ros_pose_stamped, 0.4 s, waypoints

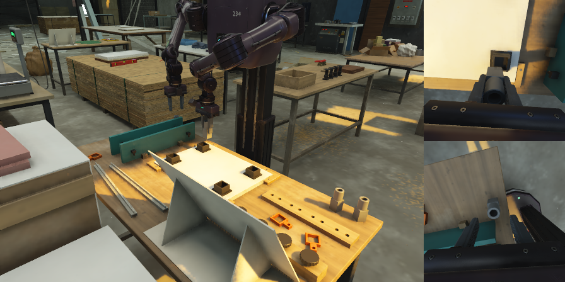R 94 -375 127, 0 1 -100, -97 26 0, 56. L 203 -60 121, 0 1 -100, -15 -99 -1, 29. Base. Camera 1128 744 625, -70 -58 -42, -65 76 1
right_pose: {position: {x: 0.0937, y: -0.3754, z: 0.1267}, orientation: {x: -0.609, y: 0.793, z: 0.003, w: 0.002}}
right_gripper: {position: 0.0559}
left_pose: {position: {x: 0.2032, y: -0.0599, z: 0.1209}, orientation: {x: -0.997, y: 0.076, z: 0.000, w: 0.003}}
left_gripper: {position: 0.0289}
base: {forward: 0.0000, left: 0.0000, turn_left: 0.000}

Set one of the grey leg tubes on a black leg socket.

right_pose: {position: {x: 0.0940, y: -0.3746, z: 0.1272}, orientation: {x: -0.609, y: 0.793, z: 0.002, w: 0.002}}
left_pose: {position: {x: 0.2029, y: -0.0757, z: 0.1221}, orientation: {x: -0.998, y: 0.066, z: 0.000, w: 0.000}}
left_gripper: {position: 0.0002}
base: {forward: 0.0000, left: 0.0001, turn_left: 0.000}
